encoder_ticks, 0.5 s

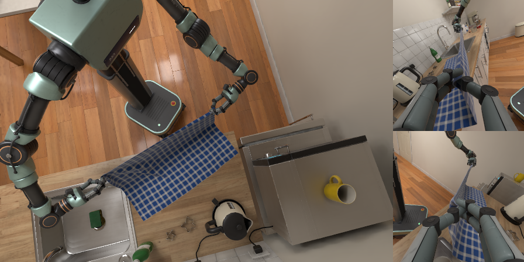R joints -28 71 50 156 -101 -65, 290 -546 225, 32 90 -31, 90 -18 40, 0, tips 0 5 142, 12 3 147, -12 5 147. L joints 46 -1 30 72 -103 -47, 554 11 213, -30 -93 -23, -80 37 -47, 0, tips 0 2 144, 12 0 144, -12 -3 147. Torso joints 933. Camera 627 -266 1225, -9 14 -99, 85 52 0
1731,2860,2620,3818,899,1309,0,0,5,142,12,3,147,-12,5,147,2572,2040,2392,2872,877,1518,0,0,2,144,12,0,144,-12,-3,147,933

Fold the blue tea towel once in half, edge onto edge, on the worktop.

1812,2963,2605,3818,862,1528,0,0,30,122,12,-24,130,-12,-23,130,2691,2010,2353,2854,890,1711,0,0,-28,122,12,22,130,-12,24,130,933
